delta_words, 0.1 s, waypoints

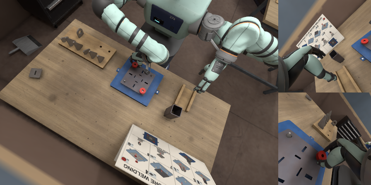R 54 627 364, 0 100 0, -81 0 59, 16, tips 12 21 104, 13 61 106, 6 37 59. L 302 447 200, 0 100 0, 38 0 93, 68, tips 13 1 104, 17 -79 105, 3 -80 105. Base. Camera 690, 11 95 30, 99 -12 0

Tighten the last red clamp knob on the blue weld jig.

R right 0 tipaway 0 open 6t502496500i498504500m500500500 L right 0 ccw 1 close 1t500500500i500500500m500499500 B500500500
